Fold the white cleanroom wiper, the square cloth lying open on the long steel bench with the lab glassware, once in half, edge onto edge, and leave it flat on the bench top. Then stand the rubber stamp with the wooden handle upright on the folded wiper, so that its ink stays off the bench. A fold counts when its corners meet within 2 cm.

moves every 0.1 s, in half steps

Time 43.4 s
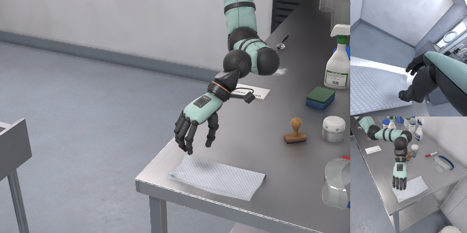C530 R510694555489599493418487444052t515513625i523580626m505580625r486580622l465580610e550659642

R531488513495484504500
R551482520492476507500i500503500r500503500
R565476528491472510500
R571472532491470510500
R568472531489468511500
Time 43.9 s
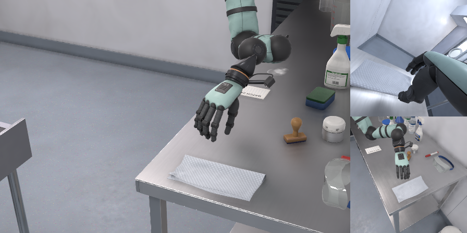C530 R525688560484597483434477428057t515511625i524583626m505583625r486583622l464584610e554667655

R568474531489466509500
R567478533490466506500
R565482534491466504500
R564484537491466504500
R564486537491466504500
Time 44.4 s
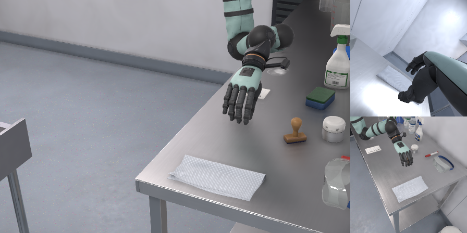C530 R545681570486593467465464413057t515511625i524583626m505583625r486583622l464584610e554674674

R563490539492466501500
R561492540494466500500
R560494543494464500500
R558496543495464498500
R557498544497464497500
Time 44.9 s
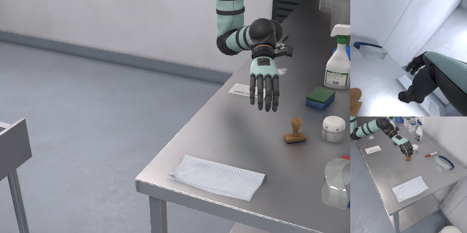C530 R563679582498591459496459409057t515511625i524583626m505583625r486583622l464584610e546677693

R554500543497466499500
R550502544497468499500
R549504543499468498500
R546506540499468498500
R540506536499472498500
